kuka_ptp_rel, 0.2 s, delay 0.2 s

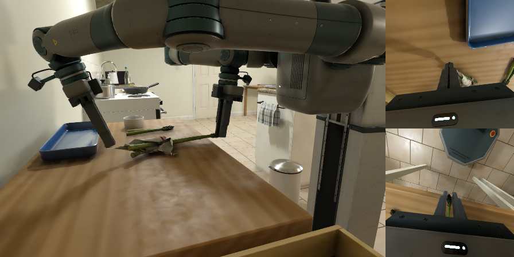R joints 93 14 -97 140 -101 88 -70, 363 -15 24, 14 3 -99, -29 96 -1, 17. L joints 94 17 -99 53 112 -100 -132, 699 148 60, -34 -7 -94, 20 -98 0, 2. Torso joints 667. Base. Camera 539 742 235, -10 -96 -24, -99 11 -2

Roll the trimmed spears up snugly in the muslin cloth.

R: PTP_REL {A1 0.05, A2 -0.05, A3 0.09, A4 0.27, A5 0.10, A6 0.07, A7 0.30}
R: GRIP(14.6)
L: PTP_REL {A1 -0.05, A2 -0.28, A3 0.03, A4 -0.83, A5 -0.11, A6 -0.21, A7 -0.52}
L: GRIP(2.0)
